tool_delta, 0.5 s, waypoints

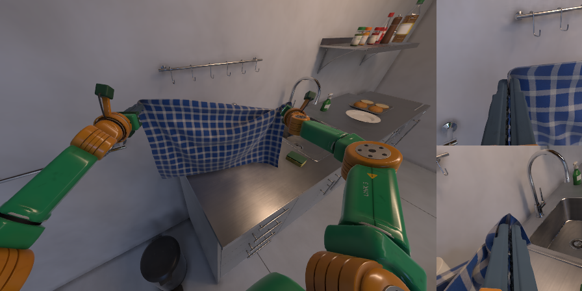R 308 264 608, 26 16 95, 86 41 -31, 2. L -260 196 448, -10 12 99, 99 1 10, 2. Head -30 38. Camera 1514, 0 62 79, 100 0 0

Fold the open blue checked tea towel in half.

R461547471490485508498 L441509457493481501501 E502499
